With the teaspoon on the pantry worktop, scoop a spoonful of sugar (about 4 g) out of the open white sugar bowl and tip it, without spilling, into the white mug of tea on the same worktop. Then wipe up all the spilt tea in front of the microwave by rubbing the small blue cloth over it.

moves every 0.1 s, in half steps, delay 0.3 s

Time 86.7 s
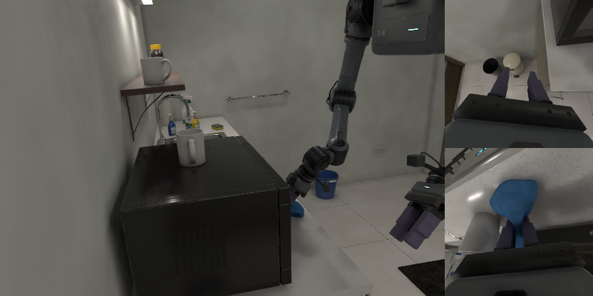C518 R542644507448584517489513401020e615560561 L580601385433570475498531595040e665508352

R497504501502502501500
hold
hold
hold
R494504506
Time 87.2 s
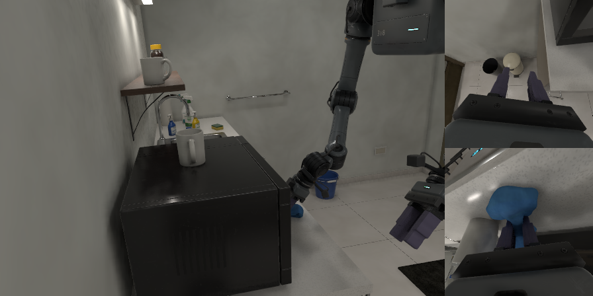C518 R542647507448584518489514402020e615560559 L580602385433570475498531595040e665508352

R476504521
R459502533501502498500
R455504533
R460504525
R470504515
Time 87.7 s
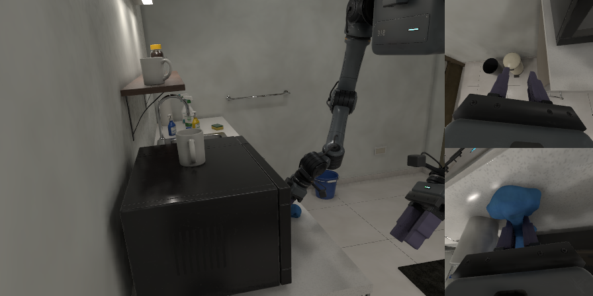C518 R536647511449584518488514402020e614559560 L580602385433570475498531595040e665508352

R477504505
R487504489
R496504475
R501502466
R505504472
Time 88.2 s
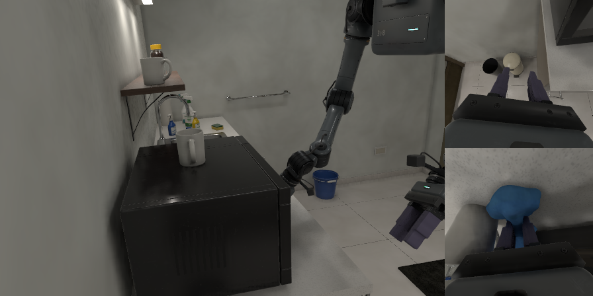C518 R530647513449584518488514402020e611559559 L580602386433570475498531595040e665508352

R503504497
R500504519500500500500
R501504530
R503504535
R511506523
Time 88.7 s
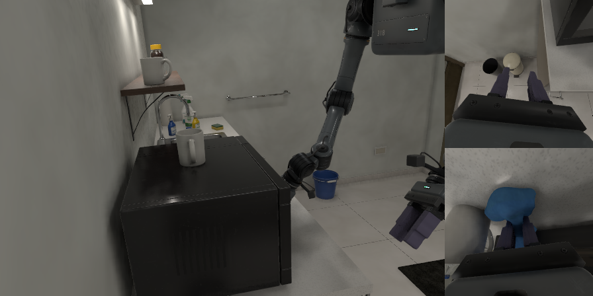C518 R530647509449584518489514402020e610559557 L580601385433570475498531595040e665508352

R521506507
R532506492
R542506482
R548506472
R543506472
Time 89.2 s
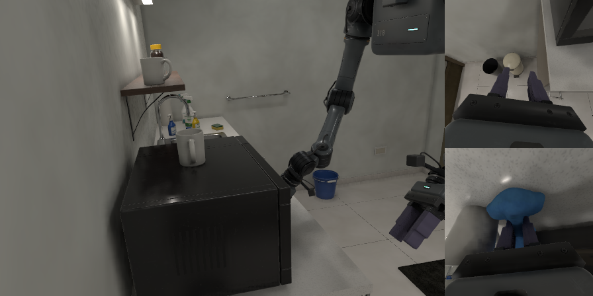C518 R533647513448584518488514402020e613559560 L580601386433570475498531595040e665508352

R527506482
hold
hold
hold
R516486497496498492500
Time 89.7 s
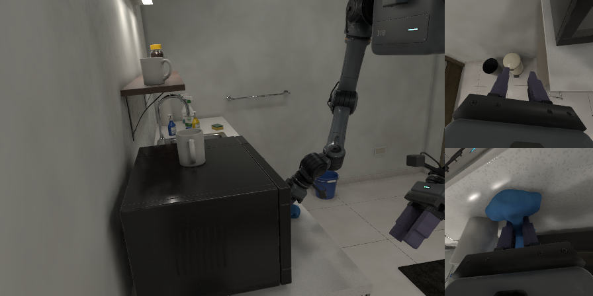C518 R540647508448584518488514402020e615560558 L580601386433570475498531595040e665508352

R527464496494492487500
R534438499491488482500
R538416500488486479500
R542410508489484477500
R544412521489484477500
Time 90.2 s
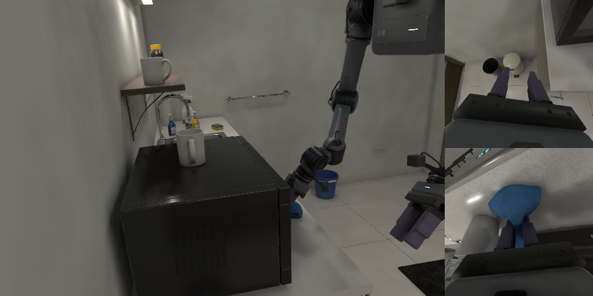C518 R545640507455588512495511401020e619559566 L580601385433570475498531595040e665508352

R537422542491486478500
R530434561494488481500
R522446577497490484500
R519458587501492485500
R515462592501494485500
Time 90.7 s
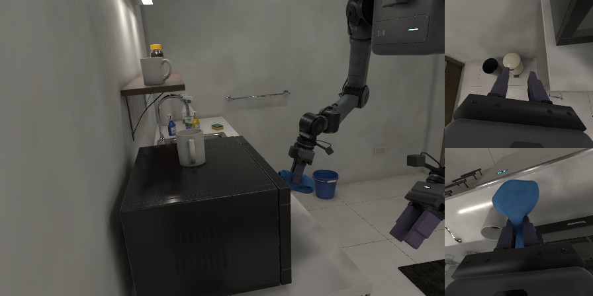C518 R555617516473596498509501400020e639557574 L580601385433570475498531595040e665508352

R514464589502494488500
R511472573501496490500
R505480553503496492500
R500490525
R497496508501500498500
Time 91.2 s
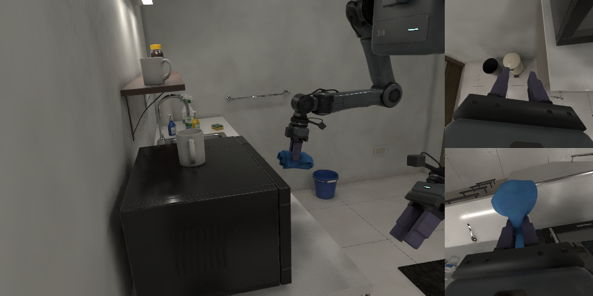C518 R560607540485599497515500401020e657555555 L580602386433570475498531595040e665508352

R498500499
hold
R501500498500498500500
hold
hold
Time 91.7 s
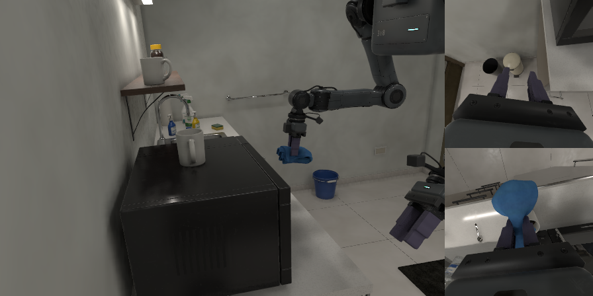C518 R560606543487599498515500401020e657556554 L580601385433570475498531595040e665508352

hold
R498500499
hold
B500499500
B500496500
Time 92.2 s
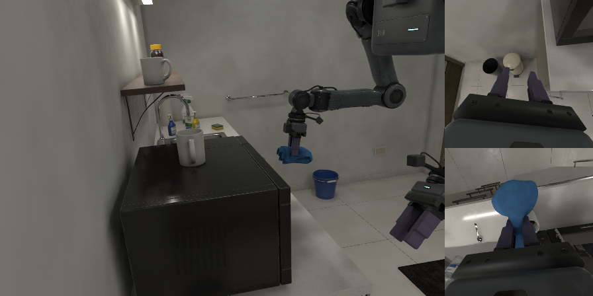C518 R560606543487599498516500401020e657556554 L580601385433570475498531595040e665508352

B501492500
B501488500
B501484500
B501480500
B501476500
